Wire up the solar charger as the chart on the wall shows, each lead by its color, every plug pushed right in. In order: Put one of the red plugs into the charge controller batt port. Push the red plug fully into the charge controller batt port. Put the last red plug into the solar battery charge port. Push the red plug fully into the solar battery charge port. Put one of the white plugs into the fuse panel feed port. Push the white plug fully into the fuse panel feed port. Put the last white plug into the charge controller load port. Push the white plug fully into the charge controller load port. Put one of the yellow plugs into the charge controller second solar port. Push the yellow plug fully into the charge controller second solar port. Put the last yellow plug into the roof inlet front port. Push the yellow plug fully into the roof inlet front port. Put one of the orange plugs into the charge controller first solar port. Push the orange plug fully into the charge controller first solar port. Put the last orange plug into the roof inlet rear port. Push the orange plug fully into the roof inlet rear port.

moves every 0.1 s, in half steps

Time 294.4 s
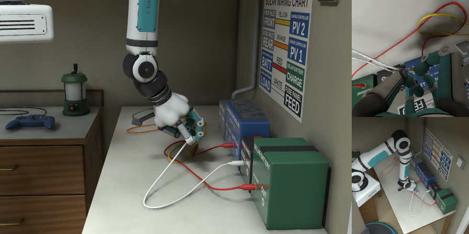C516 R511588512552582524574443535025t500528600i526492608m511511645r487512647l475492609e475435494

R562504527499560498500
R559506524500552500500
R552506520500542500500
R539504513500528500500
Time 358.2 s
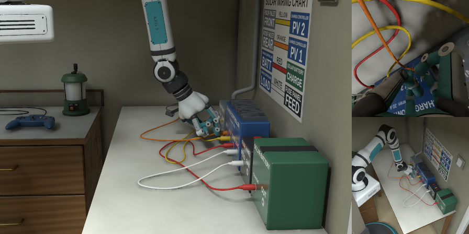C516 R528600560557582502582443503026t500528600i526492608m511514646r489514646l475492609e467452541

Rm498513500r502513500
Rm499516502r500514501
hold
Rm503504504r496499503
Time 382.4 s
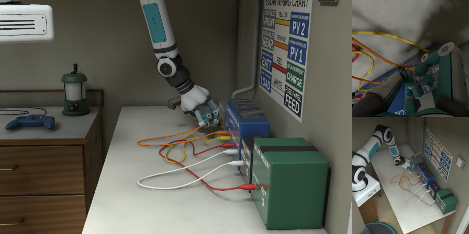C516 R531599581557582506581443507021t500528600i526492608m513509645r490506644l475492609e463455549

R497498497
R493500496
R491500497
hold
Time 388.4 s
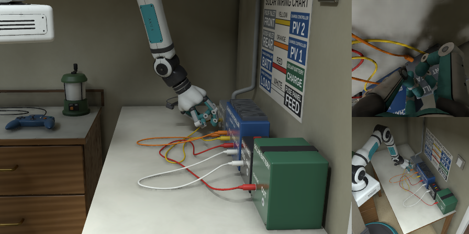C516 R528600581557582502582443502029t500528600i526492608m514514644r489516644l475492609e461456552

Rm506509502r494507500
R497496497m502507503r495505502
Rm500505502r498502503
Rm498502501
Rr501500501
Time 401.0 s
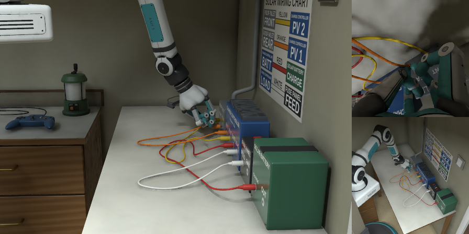C516 R529599581556583502583444504016t500528600i526492608m512499643r492498641l475492609e461456551

R508498498
R493504498
R496504499
Rm496497498r501498499
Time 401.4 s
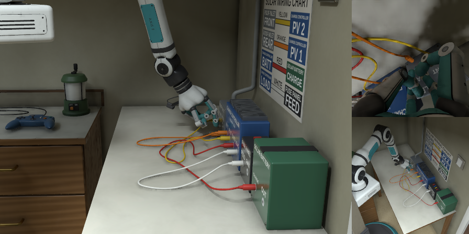C516 R529600581557582502582443503029t500528600i526492608m510518650r492518650l475492609e461456551

R495496497r501492497
R497496497 B500500500
Rm499497499
hold
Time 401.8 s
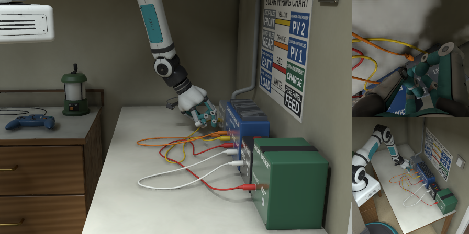C516 R529600581557582502582443503020t500528600i526492608m507511647r493511647l475492609e461456551

hold
hold
R496498499
R494498500
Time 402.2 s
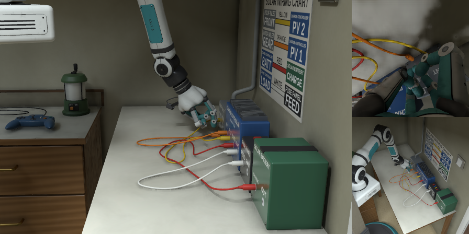C516 R528600581557582502582443503020t500528600i526492608m507510647r493510647l475492609e461456552

hold
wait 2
Rm505506500r495507500
hold
Rm505506500
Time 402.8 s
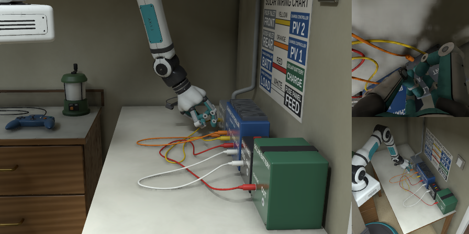C516 R528600581557582502582443503026t500528600i526492608m510514647r490515647l475492609e461456552

Rm505507500r495506500
Rm505507499r495507500
Rm504506500
hold
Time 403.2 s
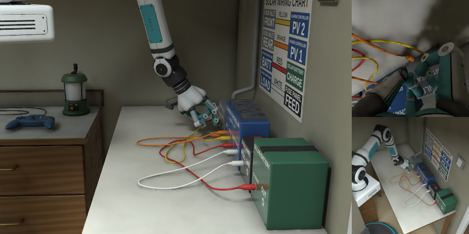C516 R528600581557582502582443503038t500528600i526492608m516521646r484522647l475492609e461456552

hold
hold
R496512499
R494528500500498500500
R494538500
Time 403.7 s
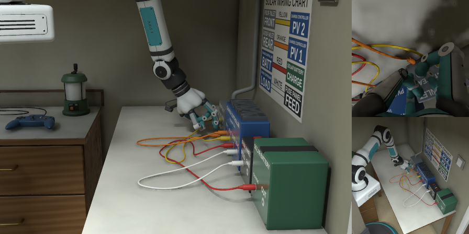C516 R527603581557582502582443504041t500528600i526492608m517523647r483523647l475492609e461458552

R496538499502498499500
R496528499
R499516498
R499508498
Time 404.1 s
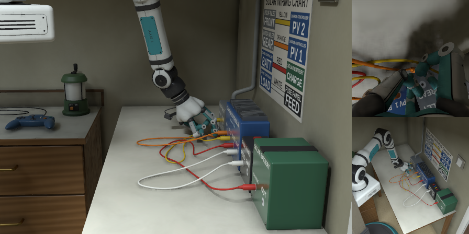C516 R527610582557582503582443504041t500528600i526492608m517523647r483523647l475492609e462464553

R499502496
hold
hold
Rm495493500r505493500
hold
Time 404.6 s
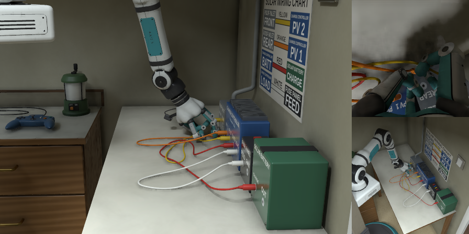C516 R527610582557582503582443504039t500528600i526492608m516522647r484522647l475492609e462465553

Rm495493500r505493499
Rm496495499r504495499
Rm495494498r506493498
Rm493492497r508491497
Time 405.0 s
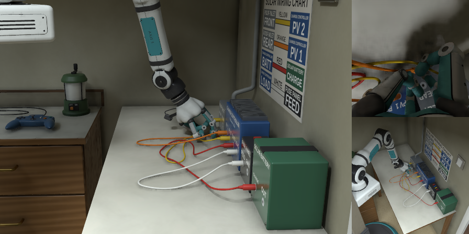C516 R527610582557582503582443504030t500528600i526492608m513516648r487516648l475492609e462465553

Rm491492496r509491496
Rm490492494r511491494
Rm489494493r511493493
Rm488498494r511497494
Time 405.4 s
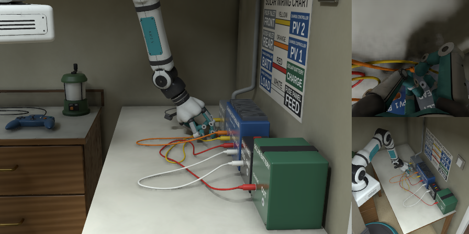C516 R527610582558582503582442504026t500528600i526492608m512512646r488512647l475492609e462465553

hold
hold
R497496497
R497488497
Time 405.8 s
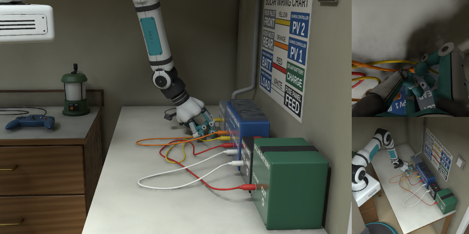C516 R527610582557582503582442504026t500528600i526492608m512513646r488513646l475492609e462464553

R499474498
R499462496
R497448497
R493440496
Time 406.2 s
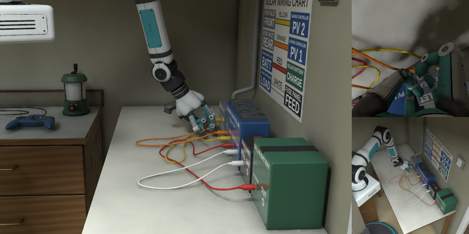C516 R526602581557582503582443504026t500528600i526492608m512512646r488513646l475492609e461457552

R491440497500502500500
R488448495
R488460495
R491474497
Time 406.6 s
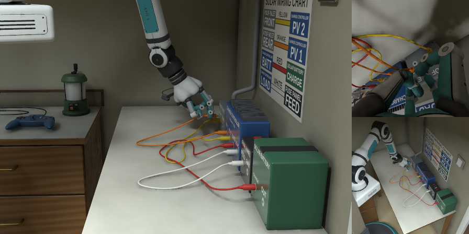C516 R524591581557582503582443503026t500528600i526492608m512512646r488513646l475492609e458447551

R494488495500502500500
hold
hold
R498498499
R498500499
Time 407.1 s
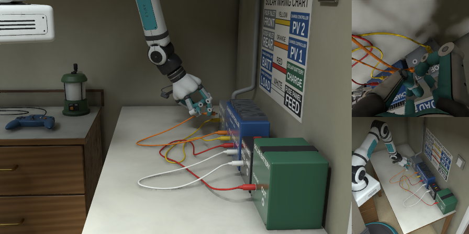C516 R524590581557582502582443503026t500528600i526492608m512512646r488513646l475492609e457446551

R499510498500502500500
R501524498500504500500
R506538498500508500500
R508542500500508500500
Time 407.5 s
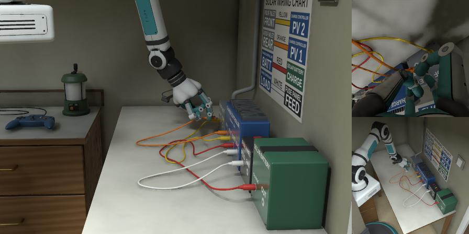C516 R524595581557582500582443500026t500528600i526492608m512512646r488513646l475492609e458451553

R513530500500506500500
R516514499
R518502497
R516500497
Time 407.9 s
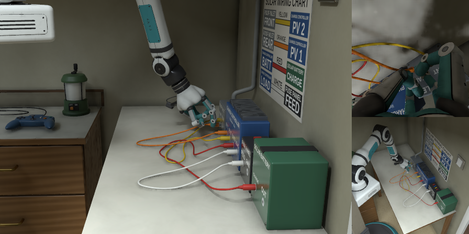C516 R528600581557582498582443498026t500528600i526492608m512512646r488513646l475492609e460456553

R516496499
R516496497
R514496498
R511496497
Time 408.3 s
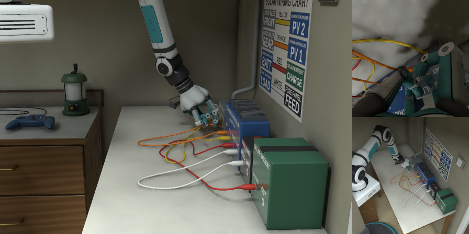C516 R530600581557582498582443498023t500528600i526492608m511509644r487510645l475492609e461457552

R503496497
R498498499
R495500497
R493500496
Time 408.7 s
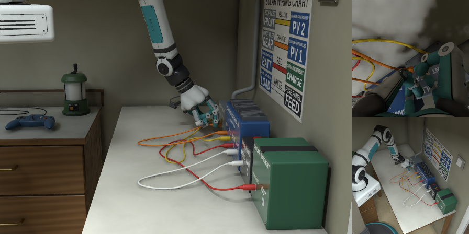C516 R530600581557582498582443498023t500528600i526492608m511510644r487510645l475492609e461457552

hold
hold
hold
Rm505506500r495506500
hold
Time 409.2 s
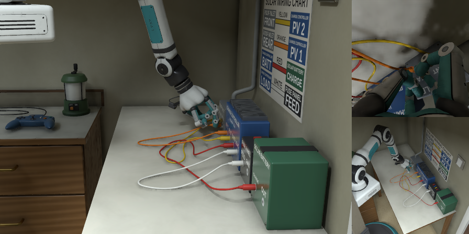C516 R530600581557582498582443498026t500528600i526492608m512512645r487512646l475492609e461457552

Rm505507499r495506499
Rm504507499r495508500
Rm502506501r499505501
Rm500503502r501503501
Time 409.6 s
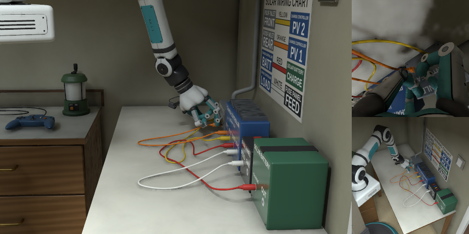C516 R530600581557582498582443498039t500528600i526492608m517520644r481521645l475492609e461457552

Rm499501502r502500501
Rr502500501
Rm499500501
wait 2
R482500497500492500500
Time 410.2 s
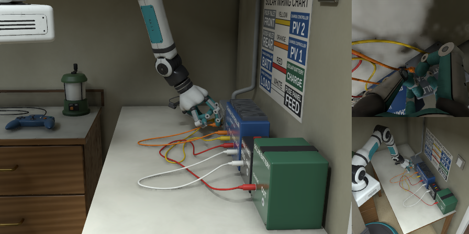C516 R530600581557582498582443498039t500528600i526492608m516522647r484522647l475492609e461457552

R470504497500486500500
R476502497
hold
hold
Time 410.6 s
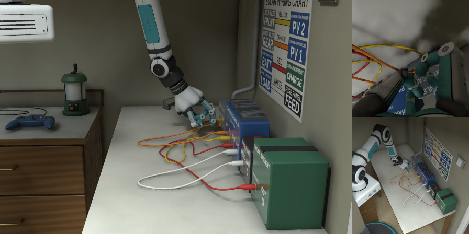C516 R525601581557582502582443503039t500528600i526492608m516522647r484522647l475492609e460456553

hold
hold
Rm495494501r505494501
hold
Rm495493500r506492499
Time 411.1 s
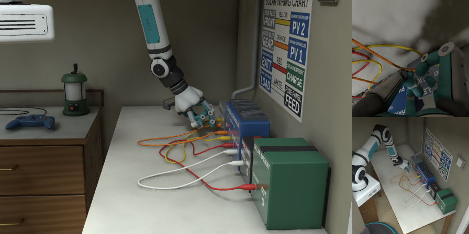C516 R525601581557582502582443503031t500528600i526492608m512517648r487517648l475492609e460456553

Rm497495499
Rm498497499
hold
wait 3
R507496496
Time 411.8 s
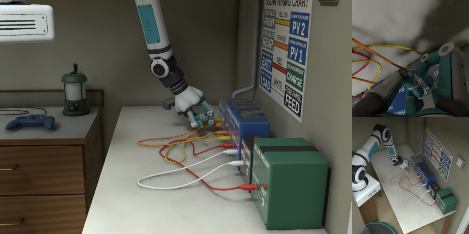C516 R526601581557582502582443503025t500528600i526492608m510514647r490513647l475492609e460456553

R513494496
Rm499500500
R505496496m497502500r501505502
Rm496504501r502509503
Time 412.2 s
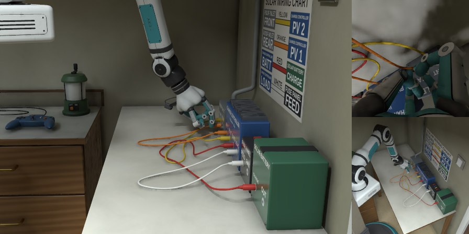C516 R527600581557582502582443503022t500528600i526492608m511511646r490509645l475492609e461456552

Rm494506501r503513504
Rm493507501r504516504
Rm493508500r504517504
hold
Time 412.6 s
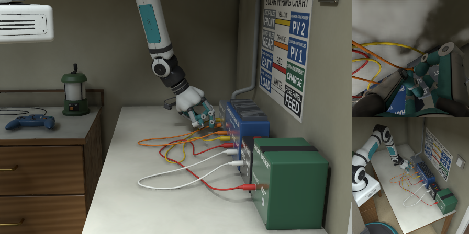C516 R526601581557582502582443503025t500528600i526492608m510514647r489512647l475492609e461456552

hold
Rm496493499r506496499
Rm497492499r508496499
Rr509497499
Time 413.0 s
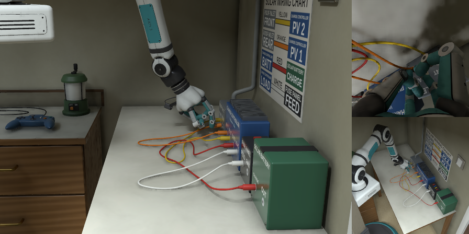C516 R527600581557582502582443503022t500528600i526492608m510511648r490509647l475492609e461456552

Rm497496499r512499499
Rm497497499r514502498
Rm497496499r513504498
hold
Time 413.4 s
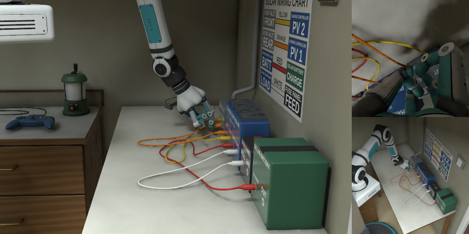C516 R527600581557582502582443503017t500528600i526492608m512507648r494506647l475492609e461456552

hold
hold
R504496499
R505494496
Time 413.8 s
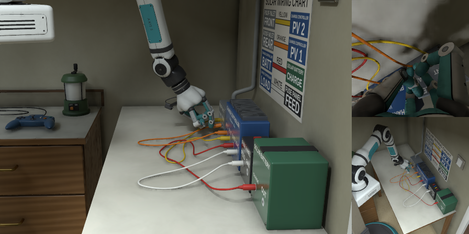C516 R527600581557582502582443503017t500528600i526492608m512506648r495506646l475492609e461455552

R508494498
R510494497
hold
Rr496507501
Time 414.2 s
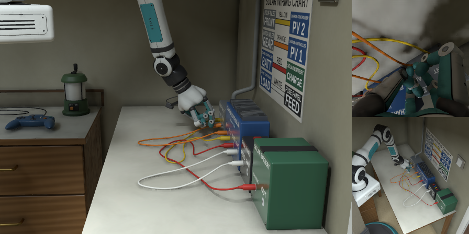C516 R528600580557582502582443503016t500528600i526492608m514504648r497503645l475492609e461455551

Rr497508501
hold
Rm496499499r500513503
R504496499r500517505
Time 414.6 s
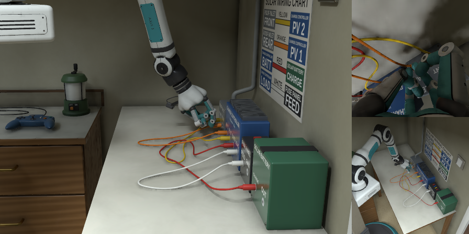C516 R528600581557582502582443503016t500528600i526492608m511503647r493505643l475492609e461455551

R512494498r501522507
R518492499
R518492499r502504503
R516494499r505506503
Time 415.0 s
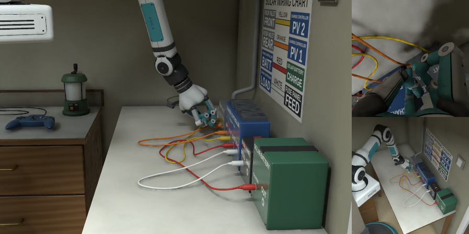C516 R529599580556583502582444503016t500528600i526492608m512500646r492503643l475492609e461455551

Rr507510504
Rr505514505
R506498500r502519507
R498500501r500522508
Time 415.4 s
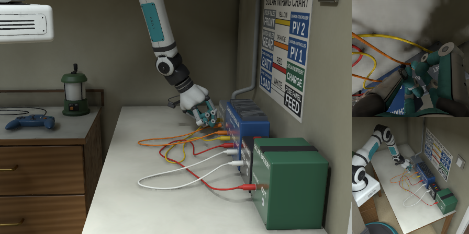C516 R530599580557582502582443503016t500528600i526492608m512498645r493501642l475492609e462455551

R490504501
R492504500
Rr501508504
Rr502509504
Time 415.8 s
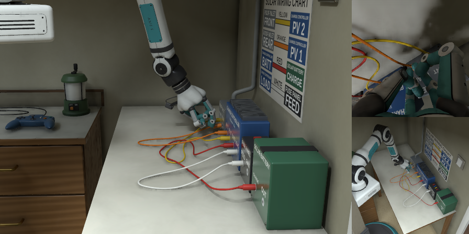C516 R527600581557582502582443503018t500528600i526492608m510503647r492508646l475492609e461455552

Rr504509504
Rm505507501r499509500
Rr498509500
hold
